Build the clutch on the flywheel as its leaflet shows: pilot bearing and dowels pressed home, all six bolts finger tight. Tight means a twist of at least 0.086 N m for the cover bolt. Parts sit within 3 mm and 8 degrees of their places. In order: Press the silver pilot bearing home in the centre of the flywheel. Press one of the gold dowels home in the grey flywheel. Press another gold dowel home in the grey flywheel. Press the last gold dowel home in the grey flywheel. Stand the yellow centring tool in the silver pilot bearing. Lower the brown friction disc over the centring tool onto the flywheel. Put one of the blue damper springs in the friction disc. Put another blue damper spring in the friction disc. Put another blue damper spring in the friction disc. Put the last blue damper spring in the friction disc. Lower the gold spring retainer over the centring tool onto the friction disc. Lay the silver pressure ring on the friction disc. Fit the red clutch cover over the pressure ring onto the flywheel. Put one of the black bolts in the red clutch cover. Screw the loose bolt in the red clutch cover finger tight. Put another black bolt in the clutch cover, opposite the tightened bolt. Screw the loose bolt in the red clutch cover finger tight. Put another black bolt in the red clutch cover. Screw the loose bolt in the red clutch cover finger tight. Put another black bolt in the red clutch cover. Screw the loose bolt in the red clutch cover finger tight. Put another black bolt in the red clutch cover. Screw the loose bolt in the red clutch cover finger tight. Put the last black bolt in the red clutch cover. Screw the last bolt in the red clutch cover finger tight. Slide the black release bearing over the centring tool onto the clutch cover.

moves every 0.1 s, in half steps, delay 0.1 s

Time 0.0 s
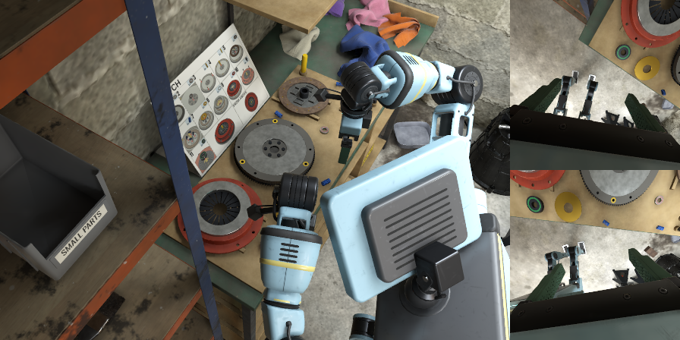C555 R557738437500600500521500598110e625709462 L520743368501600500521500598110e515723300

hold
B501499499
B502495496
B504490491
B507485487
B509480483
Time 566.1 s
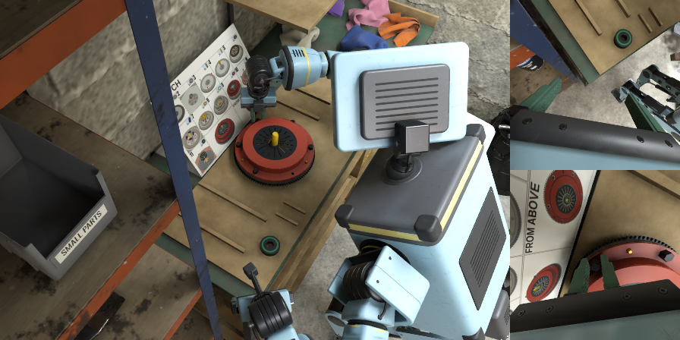C555 R500794506500600501599500511021e577746516 L502773347491588547598499520110e545767269

R495500497500424500500
R496500499500424500500
R498500498500428500500
R498500498500434500500
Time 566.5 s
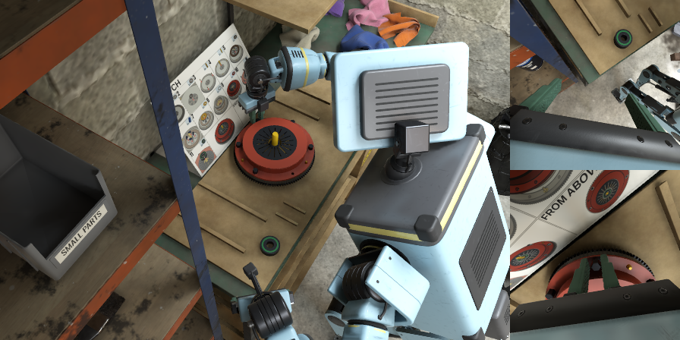C555 R499794506500600500579500561021e576746515 L502773347491588547598499520110e545767269

R498502498500450500500
R500500498500476500500
hold
hold
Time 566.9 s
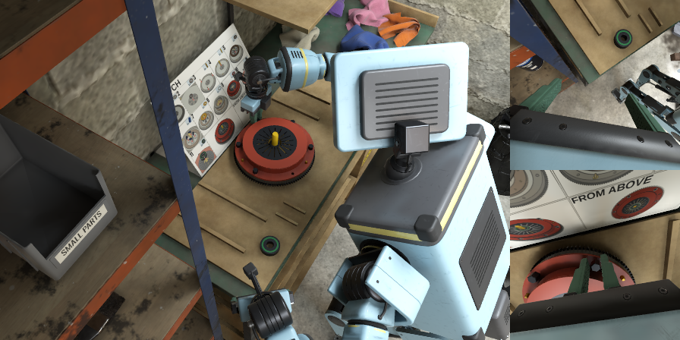C555 R499795505499600500553500585021e576747515 L502773347491588547598499520110e545767269

R500500500500502500479
hold
hold
hold
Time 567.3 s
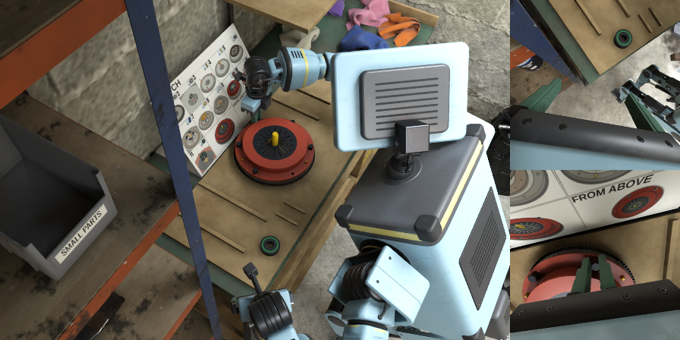C555 R499794505499600500553500585014e576747515 L502773347491588547598499520110e545767269

R500500500500504500500
R500500502500528500500
R500500502500556500500
R503500504500570500500
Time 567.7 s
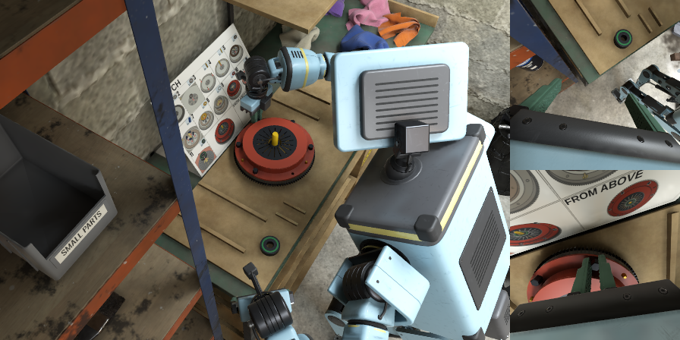C555 R499794505500600500565500576014e576747515 L502773347491588547598499520110e545767269

R503500504500572500500e502490502
R502500502500574500500
R502500502500574500500
R502500502500570500500
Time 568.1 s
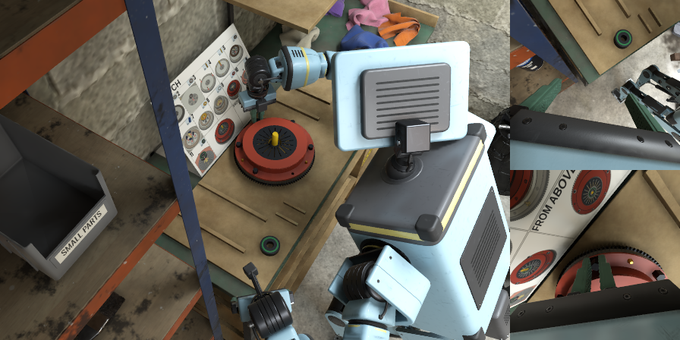C555 R500794506500600500595500532014e576745515 L502773347491588547598499520110e545766268

R502500502500562500500
R502500502500538500500
hold
hold
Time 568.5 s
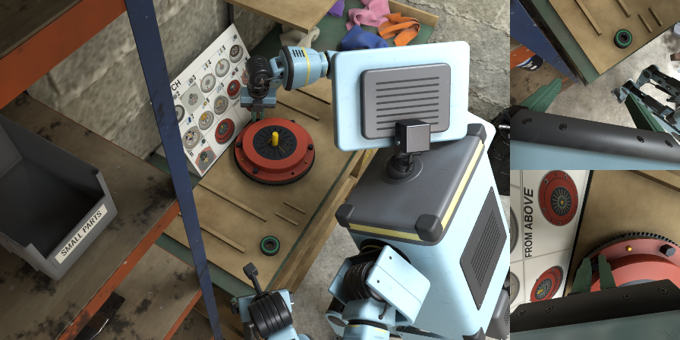C555 R500794506500600501600500497014e577745516 L502773347491588547598499520110e545766268

hold
R500500500500500500514
R500500500500500500507
hold
hold
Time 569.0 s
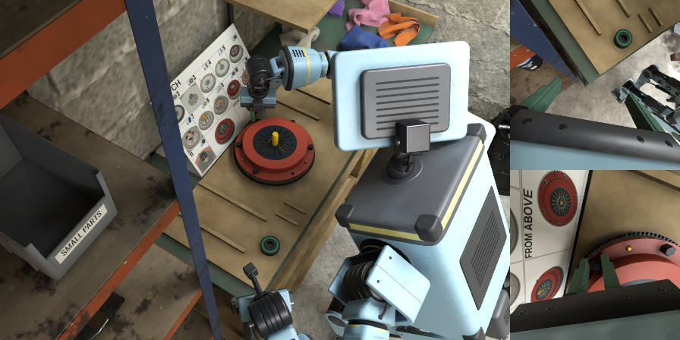C555 R500794506500600501600500496027e577745516 L502773347491588547598499520110e545766268

hold
hold
R498500500500484500500
R498500500500456500500
R496500501500436500500
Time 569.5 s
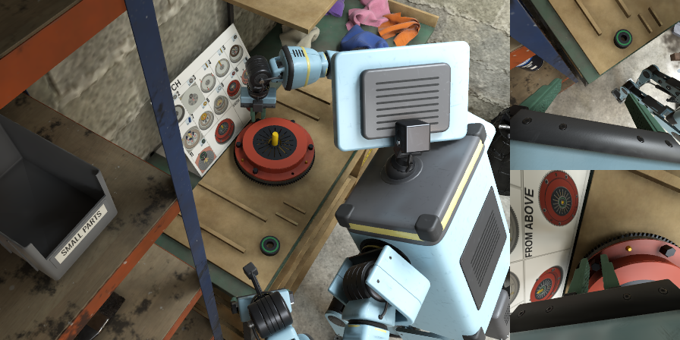C555 R500794506500600501600500501021e577745516 L502773347491588547598499520110e545766268

R496500499500428500500
R495500497500426500500
R495500497500426500500
R496500499500428500500
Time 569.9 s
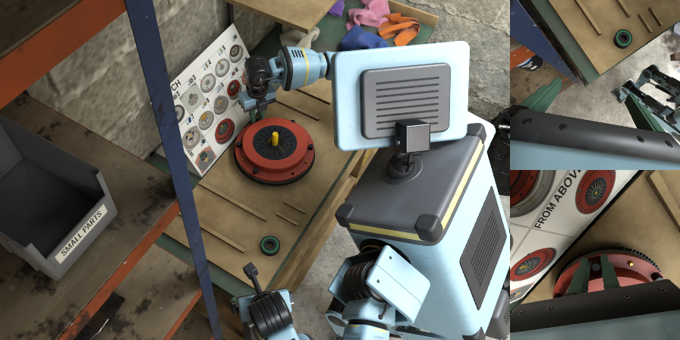C555 R499794506500600500587500549021e576746515 L502773347491588547598499520110e545766268

R498500498500432500500
R499500496500450500500
R500500498500476500500
hold
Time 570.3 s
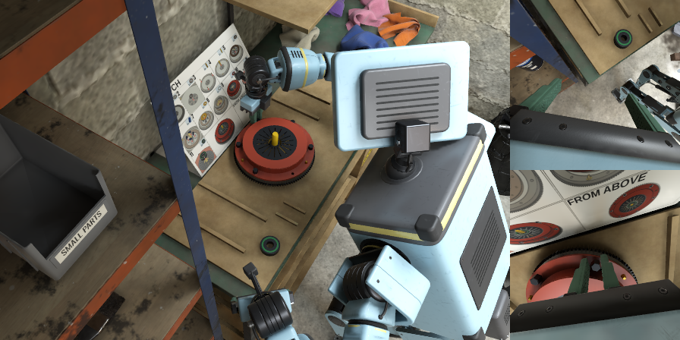C555 R499794505499600500555500584021e575747514 L502773347491588547598499520110e545766268

hold
R500500500500500500479
hold
hold
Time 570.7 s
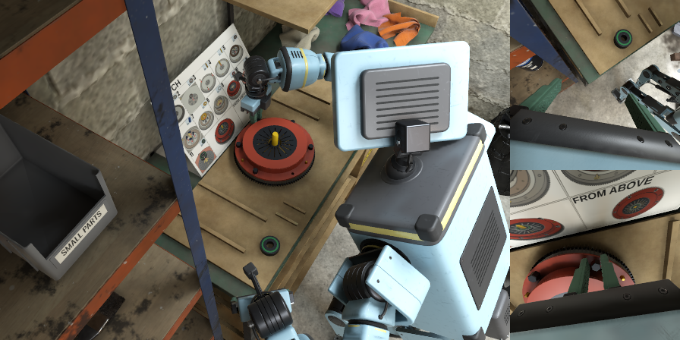C555 R499794505499600500552500585018e575747514 L502773347491588547598499520110e545766268

hold
R500500500500506500500
R500500500500530500500
R502500502500556500500
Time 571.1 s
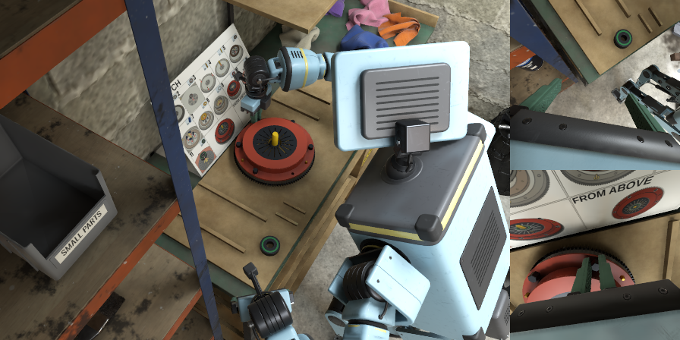C555 R499794505499600500554500584014e575747514 L502773347491588547598499520110e545766268

R502500502500570500500
R502500502500574500500
R504500501500574500500e500492502
R504500501500574500500e502490502 Le496504501
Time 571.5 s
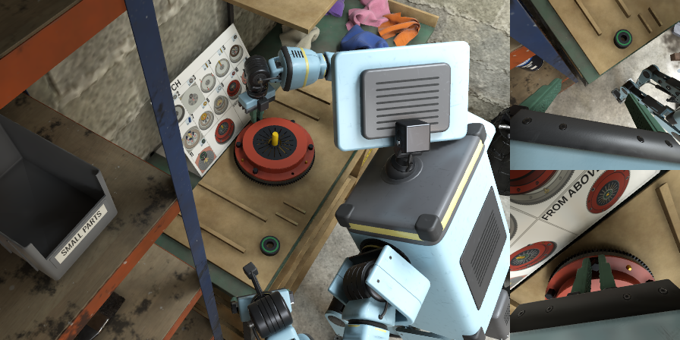C555 R499794506500600500586500551014e576747515 L502773347491588547598499520110e545766268

R504500499500570500500
R504498499500562500500
R502498500500536500500
R500498500500512500514
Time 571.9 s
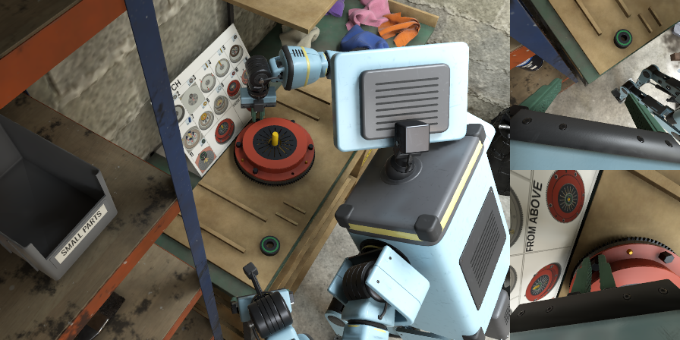C555 R500794506500600501600500502014e577745516 L502773347491588547598499520110e545767269

R500498498500502500507
hold
hold
R500502502500494500500
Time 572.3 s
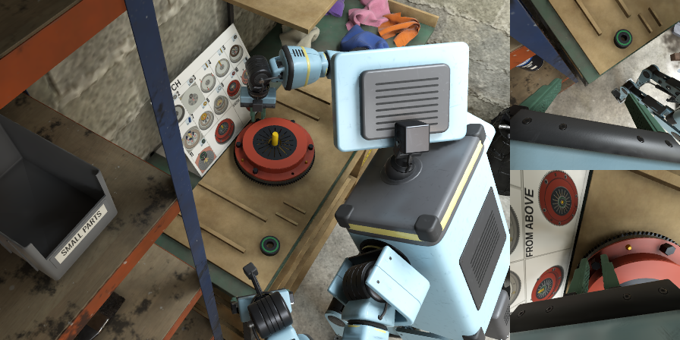C555 R500794506500600501600500497021e577745516 L502773347491588547598499520110e545767269

R498502500500470500500
R496502501500446500500
R496500499500430500500
R496500499500426500500
